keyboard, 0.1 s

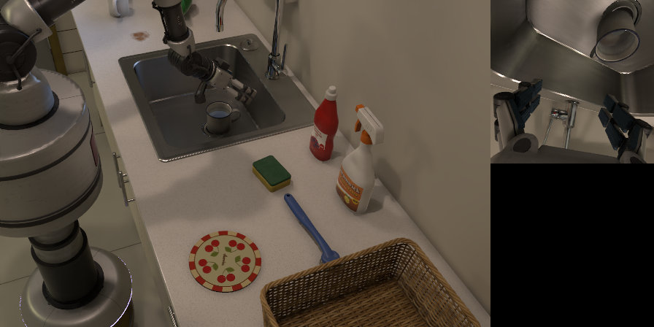R 15 933 1267, 57 68 46, -62 -1 78, 110. Camera 1879, 3 71 71, 100 -4 0

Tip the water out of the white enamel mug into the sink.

> a13 f17 w8 k1 q1 j2 z9
